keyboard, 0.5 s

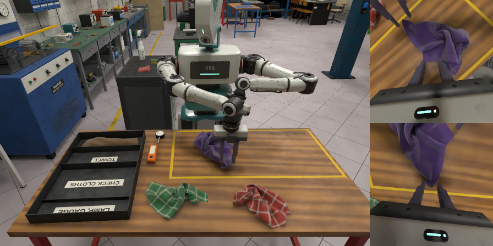R 168 658 743, 0 100 0, 100 0 -6, 40. L 205 658 926, -22 93 -31, -80 1 59, 40. Base. Camera 1535, -1 53 85, 100 2 0

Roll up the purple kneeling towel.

R> f33 z5 L> a8 f32 s14 i1
